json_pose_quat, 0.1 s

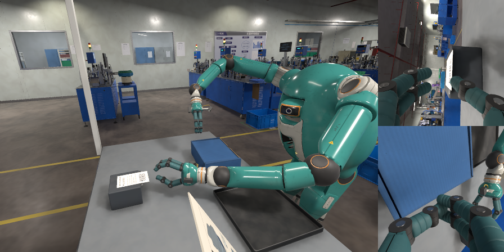R 559 -82 952, 4 64 -77, 5 77 64, 0, tips 0 0 143, 12 2 146, -12 2 146. L 750 189 895, 96 -27 0, 0 -1 -100, 26, tips 0 22 146, 12 -21 147, -12 -21 146. Base. Camera 695 844 1304, -9 -94 -33, -99 11 -3
{"right": {"position": [0.559, -0.082, 0.952], "rotation": [0.011, 0.028, 0.940, 0.341], "gripper": 0.000, "thumb": [0.000, 0.000, 0.143], "index": [0.012, 0.002, 0.146], "middle": [-0.012, 0.002, 0.146]}, "left": {"position": [0.750, 0.189, 0.895], "rotation": [0.424, -0.431, 0.561, -0.566], "gripper": 0.026, "thumb": [0.000, 0.022, 0.146], "index": [0.012, -0.021, 0.147], "middle": [-0.012, -0.021, 0.146]}, "base": [0.000, 0.000, 0.000]}

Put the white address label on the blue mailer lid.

{"right": {"position": [0.558, -0.082, 0.952], "rotation": [0.009, 0.026, 0.940, 0.341], "thumb": [0.000, 0.005, 0.140], "index": [0.012, -0.004, 0.143], "middle": [-0.012, -0.004, 0.143]}, "left": {"position": [0.754, 0.190, 0.892], "rotation": [0.426, -0.429, 0.563, -0.564], "middle": [-0.012, -0.021, 0.147]}}
